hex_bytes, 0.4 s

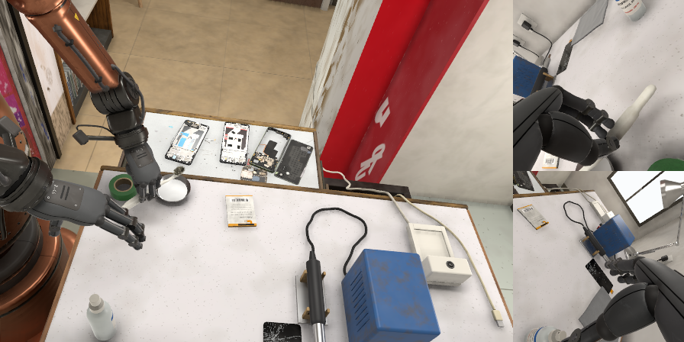R -153 513 307, 0 100 0, 100 0 8, 81, tips 13 -9 104, 19 104 97, 3 108 100, -12 105 96. L -132 709 523, 0 100 0, -63 0 78, 7, tips 12 -25 104, 20 -46 106, 5 -44 106, -8 -37 47. Camera 836, 11 75 65, 99 -15 0

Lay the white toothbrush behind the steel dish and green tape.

8008008008008008000008008008008008008008008008008008008009DD5EC8657F37F6A76FF7800800800800800800800800800800800800
